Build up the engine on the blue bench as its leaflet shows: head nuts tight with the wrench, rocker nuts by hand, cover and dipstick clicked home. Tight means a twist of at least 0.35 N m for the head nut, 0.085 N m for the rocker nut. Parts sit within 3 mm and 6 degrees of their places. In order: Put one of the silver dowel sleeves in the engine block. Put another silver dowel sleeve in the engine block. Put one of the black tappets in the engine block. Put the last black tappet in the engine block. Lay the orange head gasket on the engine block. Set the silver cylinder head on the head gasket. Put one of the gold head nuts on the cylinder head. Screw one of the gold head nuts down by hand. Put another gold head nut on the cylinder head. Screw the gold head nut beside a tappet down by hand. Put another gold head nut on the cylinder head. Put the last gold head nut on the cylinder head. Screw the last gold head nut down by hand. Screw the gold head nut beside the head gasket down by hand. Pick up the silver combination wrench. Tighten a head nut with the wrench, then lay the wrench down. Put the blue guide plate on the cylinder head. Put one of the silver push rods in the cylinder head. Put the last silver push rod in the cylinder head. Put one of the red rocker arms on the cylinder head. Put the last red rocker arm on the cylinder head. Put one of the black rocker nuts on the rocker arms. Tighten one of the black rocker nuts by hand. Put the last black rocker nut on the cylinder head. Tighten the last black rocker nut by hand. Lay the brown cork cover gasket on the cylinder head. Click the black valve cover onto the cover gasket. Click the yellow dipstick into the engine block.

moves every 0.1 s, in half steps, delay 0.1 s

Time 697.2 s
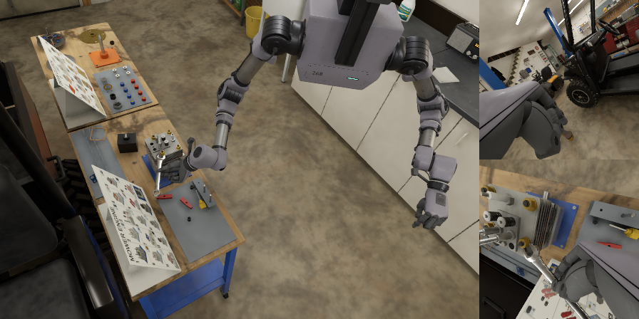C552 R446776441403519488516596522000t516541623i521552624m505549624r488543555l472540551e512728512 L678749380482594470520534592000t521456580i520453625m505456574r489460566l473463560e714712496

Rm500498499
hold
hold
R500500502498500502500t500505499i500496499m500499500
R500502502499500504500t500504499
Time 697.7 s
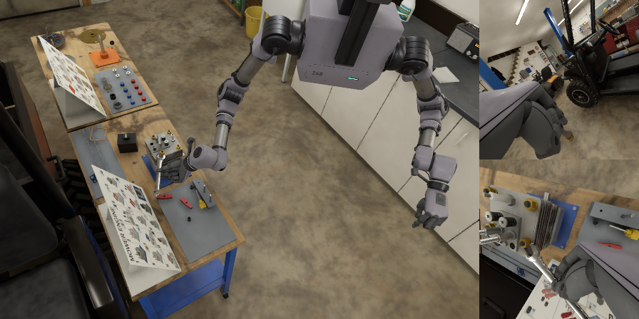C552 R446776441403519488516596523000t516541623i521552624m505549624r488543555l472540551e512728511 L678749380482594470520534592000t521456580i520453625m505456574r489460566l473463560e714712496

R500504502497500507500m500499500
R498504500496500509500m500499500
R498502500494502509500t500503499i500497498
R498502500494502509500m500499499r500500501l500500501
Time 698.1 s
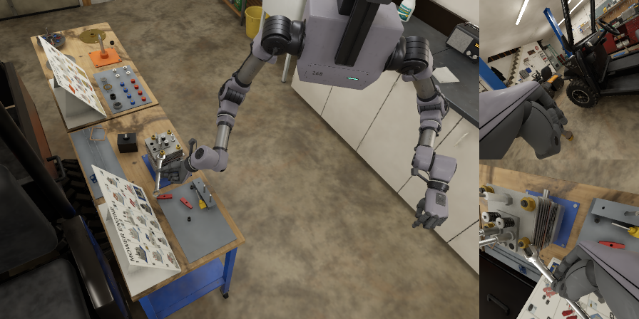C552 R445777441402513488511597520000t516541623i521553624m505550625r488543555l472540551e514729512 L678749380482594470520534592000t521456580i520453625m505456574r489460566l473463560e714712496

R500502500494500511500i500497499
R500504500494500511500r500499501
R500504500494502509500
R498502498494502509500
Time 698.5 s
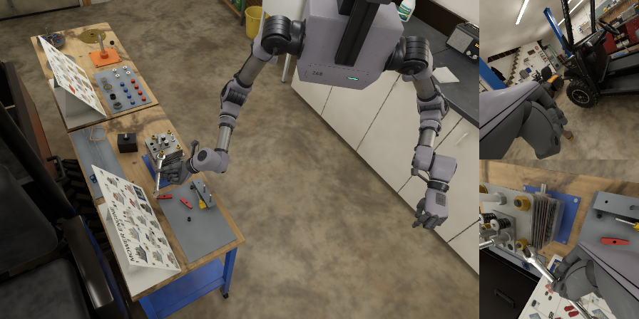C552 R445777441401506488504599516000t516541623i521553624m505550625r488543557l472540551e516730511 L678749380482594470520534592000t521456580i520453625m505456574r489460566l473463560e714712496

R498502498494500509500
R498502500495500507500
R500502500497500505500
R500502500497500505500
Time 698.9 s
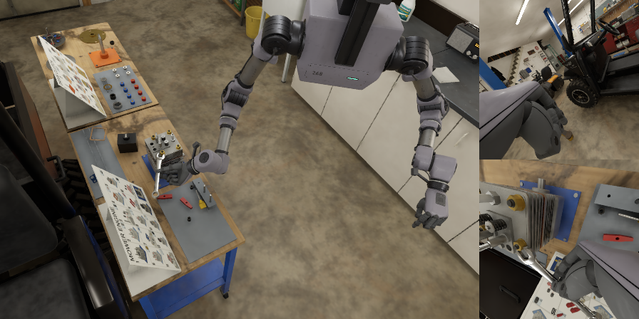C552 R445777441401500489498599512000t516541623i521552624m505551625r488542557l472540551e517730511 L678749380482594470520534592000t521456580i520453625m505456574r489460566l473463560e714712496

Ri500498499
R500500500
hold
hold
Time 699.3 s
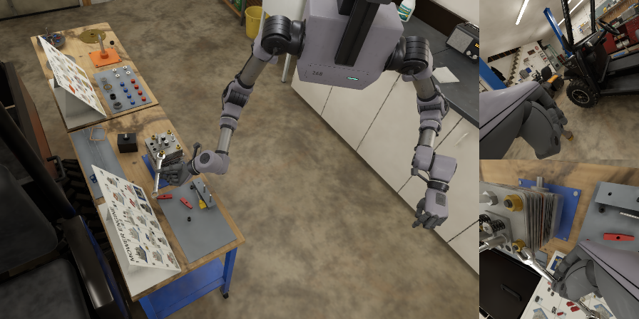C552 R445777441401498489496599511000t516541623i521552624m505551625r488542557l472540551e518731511 L678749380482594470520534592000t521456580i520453625m505456574r489460566l473463560e714712496

R500498500500500498500
R500498500499500496500
R500496502499500494500
R502494502498500492500
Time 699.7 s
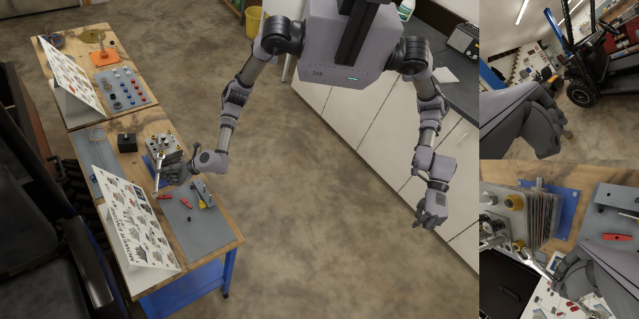C552 R445777441401500489498599511000t516541623i521552624m505551625r488542557l472540551e517730511 L678749380482594470520534592000t521456580i520453625m505456574r489460566l473463560e714712496

hold
R500496498499500496500t500504499i500499500m500497499
R500498500
Ri500499500
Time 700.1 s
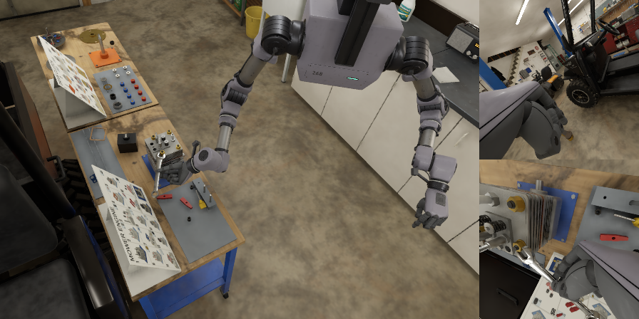C552 R445777441401503489502599510000t516541623i521553624m505551625r488542557l472540551e516730512 L678749380482594470520534592000t521456580i520453625m505456574r489460566l473463560e714712496

R501500504m500496498
R501500504i500498499
R501500506t500504499
R502500508
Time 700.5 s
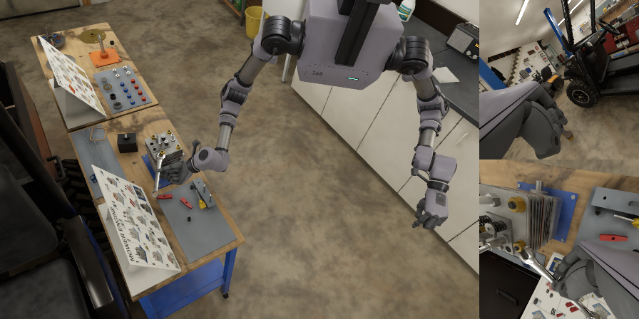C552 R446777441401503489502599510000t515541623i521553624m505551625r488542557l472540551e516730513 L678749380482594470520534592000t521456580i520453625m505456574r489460566l473463560e714712496

Rt501504499
hold
R499500504
hold
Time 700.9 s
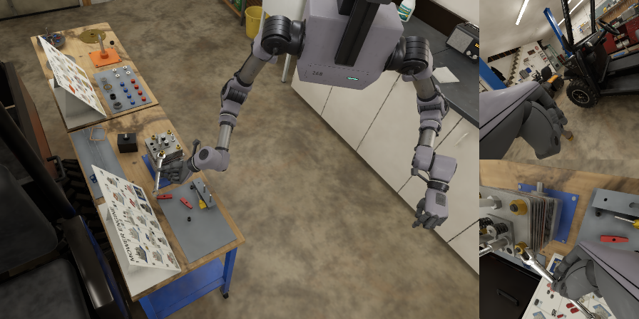C552 R446777443401503489502599510000t515541624i521553624m505551625r488542557l472540551e516729514 L678749380482594470520534592000t521456580i520453625m505456574r489460566l473463560e714712496

hold
hold
hold
R502500500502500502500
R502500502
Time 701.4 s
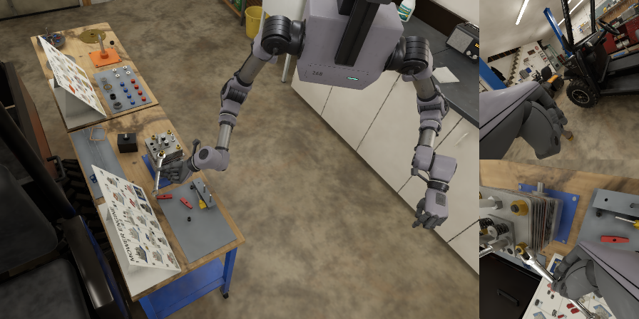C552 R446777443401503489502599510000t515541624i521553624m505551625r488542557l472540551e516729514 L678749380482594470520534592000t521456580i520453625m505456574r489460566l473463560e714712496

hold
R499498504500500502500
R499498504
R501500506
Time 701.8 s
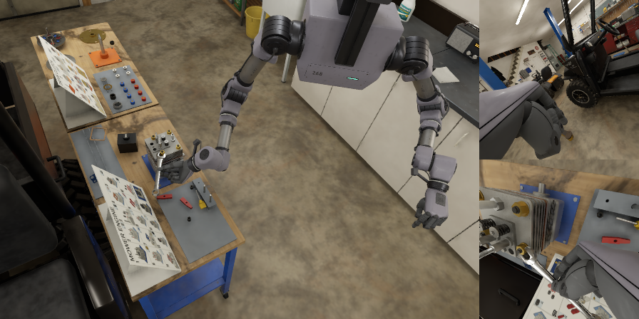C552 R446776443401502489501599511000t515541624i521553624m505551625r488542557l472540551e516729514 L678749380482594470520534592000t521456580i520453625m505456574r489460566l473463560e714712496

R501500504
hold
R500498502
hold
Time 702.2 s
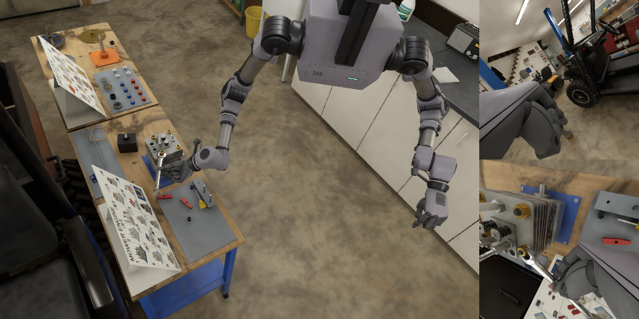C552 R446777444401502489501599511000t515541624i521553624m505551625r488542557l472540551e516729515 L678749380482594470520534592000t521456580i520453625m505456574r489460566l473463560e714712496

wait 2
Rt502506498i500496499
R500500502t502508497m500495498
Rt502509497i500495499
R501500504i500495498m500494497r500501499
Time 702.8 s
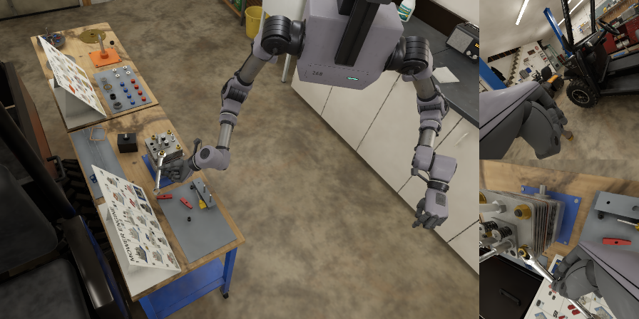C552 R446776444401502489501599511000t516542624i521553625m505551625r488542557l472540551e516729515 L678749380482594470520534592000t521456580i520453625m505456574r489460566l473463560e714712496

R499500506
R499500506l500500499
R499500506
hold
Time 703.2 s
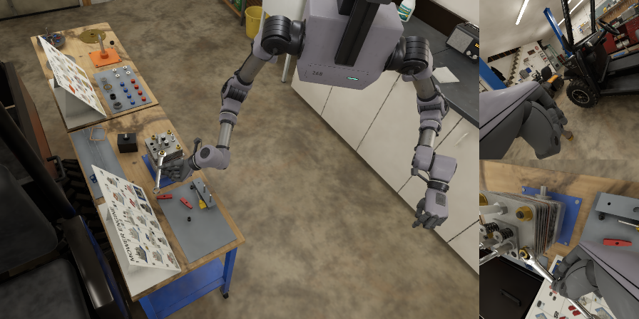C552 R446776445401502489501599511000t516542624i521553624m505551625r488543556l472540551e516729516 L678749380482594470520534592000t521456580i520453625m505456574r489460566l473463560e714712496

hold
hold
R498500500500502500500
R496500499500506500500
R493500497500510500500
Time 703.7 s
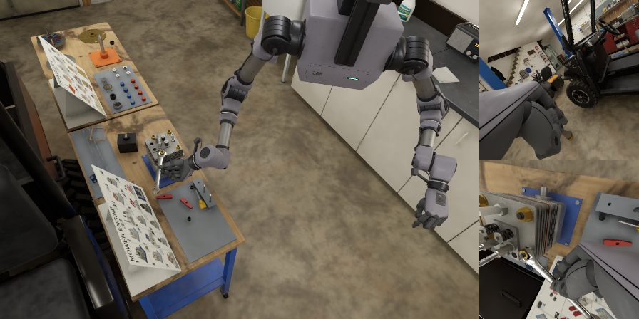C552 R446777446401502490501599511000t516542624i521553624m505551625r488543556l472540551e516729516 L678749380482594470520534592000t521456580i520453625m505456574r489460566l473463560e714712496

R491500498500512500500
R489498498500514500500
R489498498500514500500
R491498498500512500500
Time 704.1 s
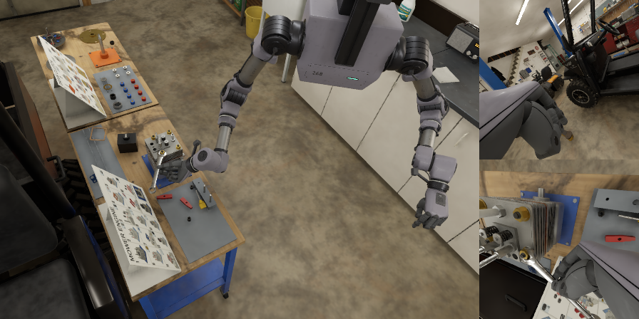C552 R444777445400502499502599511000t516542624i521553624m505551625r488543556l472540551e516730512 L678749380482594470520534592000t521456580i520453625m505456574r489460566l473463560e714712496

R494500499500510500500
hold
hold
hold
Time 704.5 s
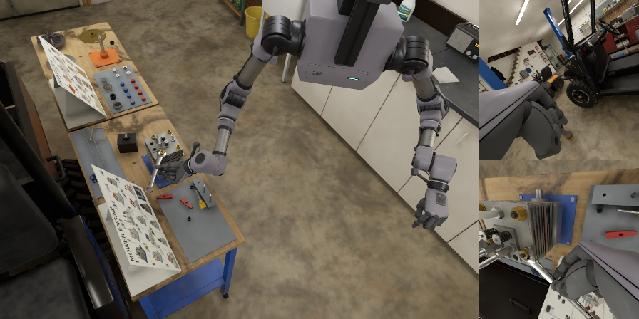C552 R443777445400502505503599511000t516542624i521553624m505551625r488543556l472540551e515730508 L678749380482594470520534592000t521456580i520453625m505456574r489460566l473463560e714712496

R496500501500502500500
R494500499500506500500
R492498500500512500500
R490498500500514500500
R487498499500516500500
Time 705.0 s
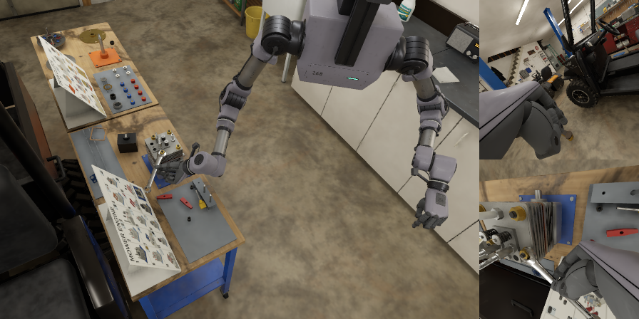C552 R443777445400503509504599511000t516542624i521553624m505551625r488543556l472540551e515730506 L678749380482594470520534592000t521456580i520453625m505456574r489460566l473463560e714712496

R487500499500516500500
R490500500500514500500
R492500500500510500500
hold
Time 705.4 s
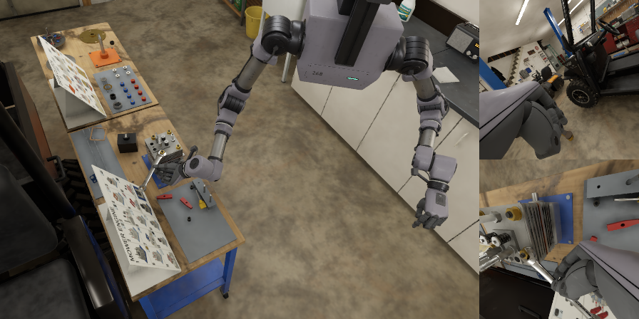C552 R440777446402503520505599511000t516542624i521553624m505551625r488543556l472540551e513730500 L678749380482594470520534592000t521456580i520453625m505456574r489460566l473463560e714712496

hold
hold
R496498501500502500500
R494498501500506500500
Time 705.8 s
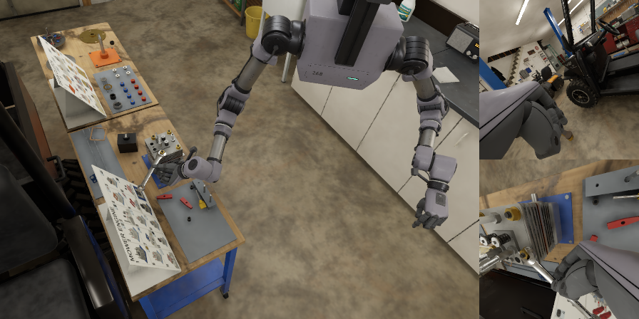C552 R440777446402503522505599511000t516542624i521553624m505551625r488543556l472540551e513730499 L678749380482594470520534592000t521456580i520453625m505456574r489460566l473463560e714712496

R492500502500512500500
R490500500500514500500
R488498501500514502500
R488498503500514502500
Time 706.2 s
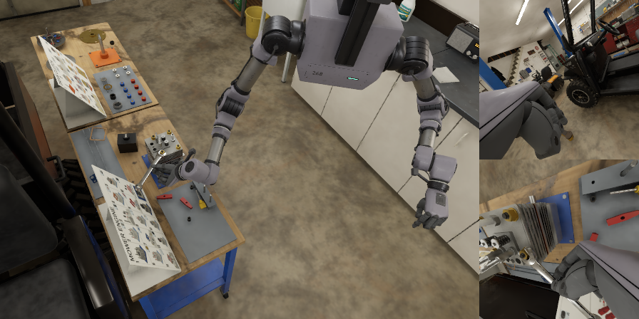C552 R439777446405503530506599510000t516542624i521553624m505551625r488543556l472540550e512730496 L678749380482594470520534592000t521456580i520453625m505456574r489460566l473463560e714712496

R488498503500514500500
R488500503500514500500
R489500504500512500500
R493500504500508500500
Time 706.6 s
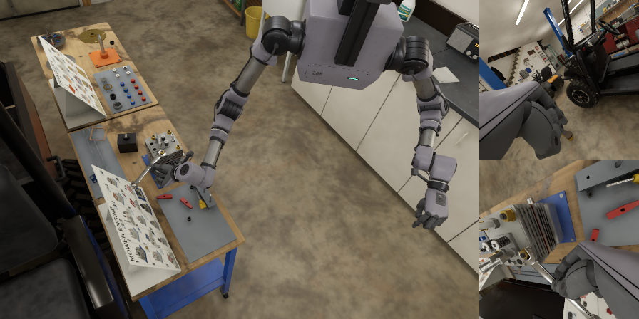C552 R437777447408502539506599510000t516542624i521553624m505551625r488543556l472540550e511729491 L678749380482594470520534592000t521456580i520453625m505456574r489460566l473463560e714712496

R495498503500504500500
hold
hold
hold
R496500501500504500500
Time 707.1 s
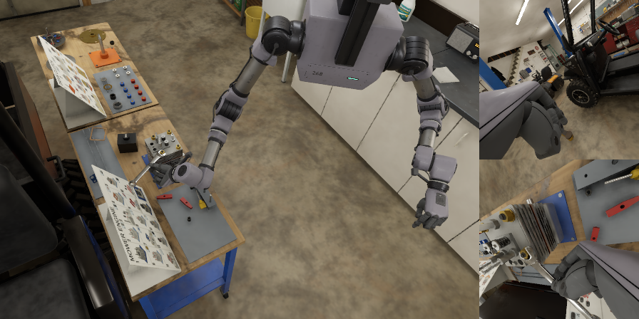C552 R436776447409502541507599510000t516542624i521553624m505551625r488543556l472540550e510729489 L678749380482594470520534592000t521456580i520453625m505456574r489460566l473463560e714712496

R494500501500508500500
R492500502500510500500
R491500504500512500500
R489498504500514500500
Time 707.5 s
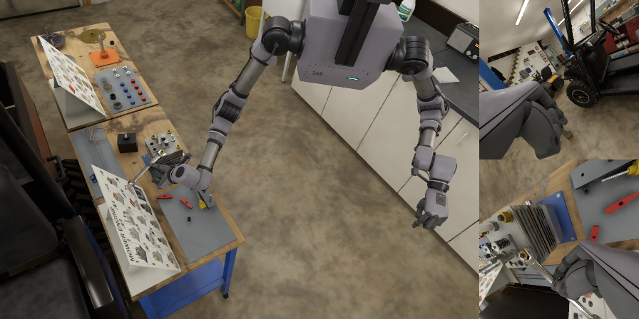C552 R435777447411502546507599509000t516542624i521552624m505551625r488543556l472540550e510729486 L678749380482594470520534592000t521456580i520453625m505456574r489460566l473463560e714712496

R489498504500514500500
R489500504500514500500
R489500506500514500500
R489498506500512500500
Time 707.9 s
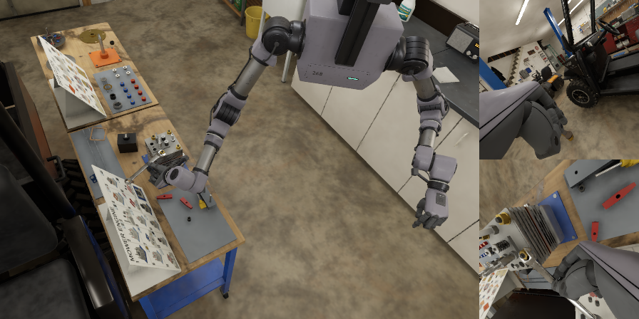C552 R434777448417502555509599509000t516542624i521552624m505551625r488543556l472540551e508727481 L678749380482594470520534592000t521456580i520453625m505456574r489460566l473463560e714712496

R491498506500508500500
R493500506500506500500
hold
hold
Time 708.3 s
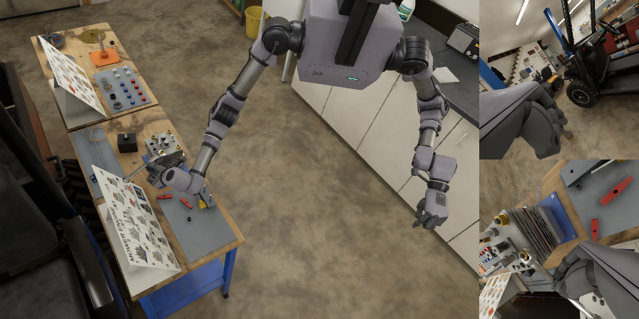C552 R433777449420503560509599508000t516542624i521552624m505551625r488543556l472540551e507726478 L678749380482594470520534592000t521456580i520453625m505456574r489460566l473463560e714712496

R498500502500496502500
R500500502500494502500
R502500502500490500500
R504498499500490500500
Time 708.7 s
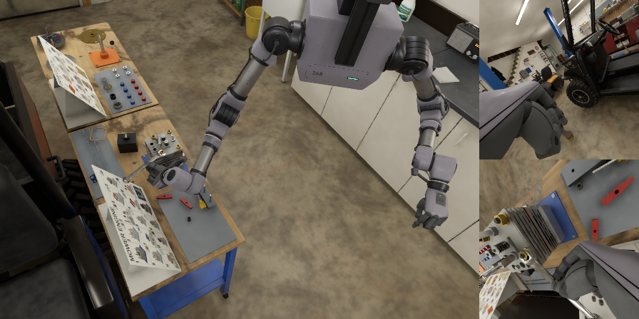C552 R433777449418502558508599508000t516542624i521552624m505551625r488543556l472540550e507726479 L678749380482594470520534592000t521456580i520453625m505456574r489460566l473463560e714712496

R508498498500488500500
R508500498500488500500
R508500498500490500500
R503500497500492500500
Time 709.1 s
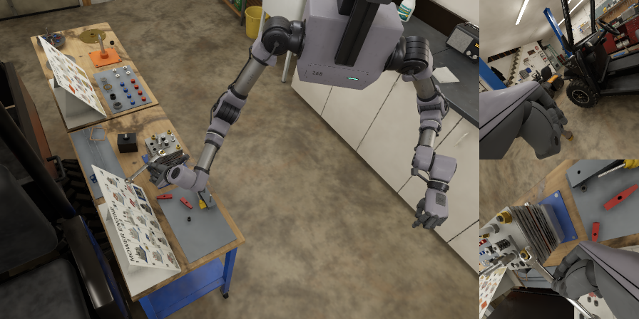C552 R434777448414502551508599509000t516542624i521553624m505551625r488543556l472540551e508728483 L678749380482594470520534592000t521456580i520453625m505456574r489460566l473463560e714712496

hold
R500500500
hold
hold
R498500500500504500500
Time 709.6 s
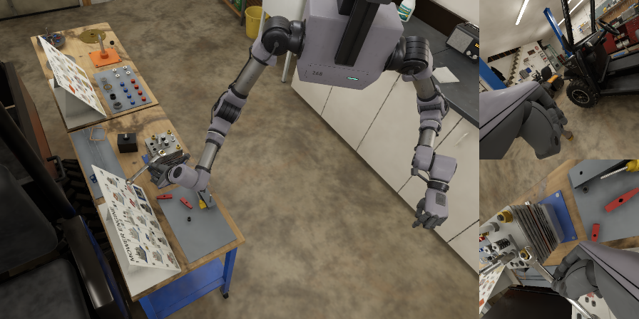C552 R434777448413503549508599509000t516542624i521553624m505551625r488543556l472540550e509728485 L678749380482594470520534592000t521456580i520453625m505456574r489460566l473463560e714712496

R496500501500506500500
R494500501500510500500
R493500504500512500500
R490498502500514500500
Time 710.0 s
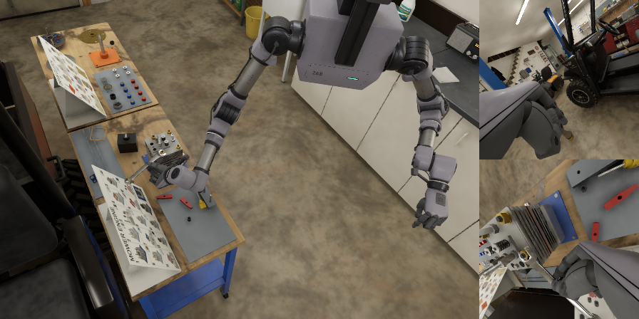C552 R434777448415503553508599509000t516542624i521553624m505551625r488543556l472540550e508727483 L678749380482594470520534592000t521456580i520453625m505456574r489460566l473463560e714712496

R489498504500514500500
R489498504500514500500
R487498507500514500500
R489498506500512502500
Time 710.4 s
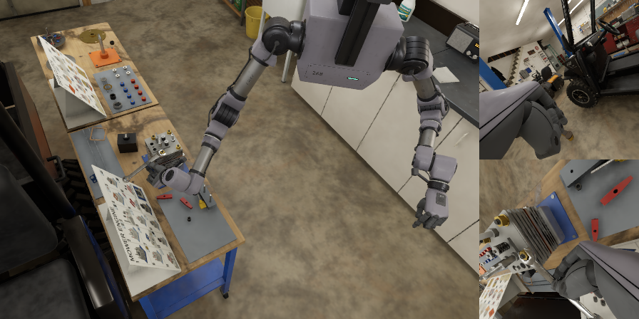C552 R433777449421503561509599508000t516542624i521553624m505551625r488543556l472540550e507726478 L678749380482594470520534592000t521456580i520453625m505456574r489460566l473463560e714712496

R489498506500510502500
R493500504
hold
hold
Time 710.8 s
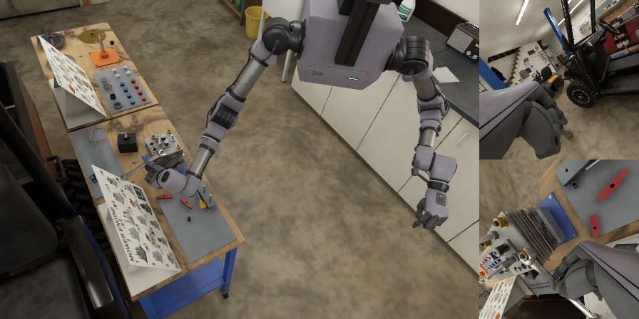C552 R432777450425502566509599507000t516542624i521553624m505551625r488543556l472540551e506724474 L678749380482594470520534592000t521456580i520453625m505456574r489460566l473463560e714712496

hold
R498498502500496500500t500507498m500495498
R500498500500492500500m500496498
R504498499500488500500t500506498i500496499
R505500497500486500500t500505498
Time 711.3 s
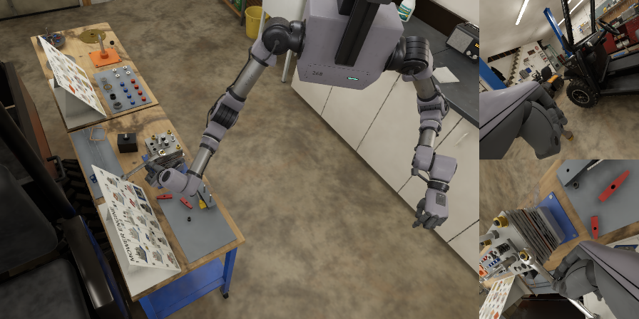C552 R432777450423503564509599507000t516542624i521553624m505551625r488543556l472540550e506725475 L678749380482594470520534592000t521456580i520453625m505456574r489460566l473463560e714712496

R505500497500486500500
R505500497500488500500l500500501
R502498498i500497498r500499501
R495498497
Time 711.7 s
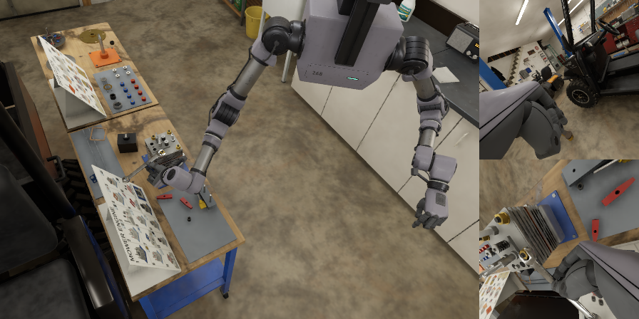C552 R433777449418503557509599508000t516541624i521553625m505551625r488543556l472540551e507726480 L678749380482594470520534592000t521456580i520453625m505456574r489460566l473463560e714712496

R490498492
R488498490i500497499m500497498
R488498490t500504498
R488498490
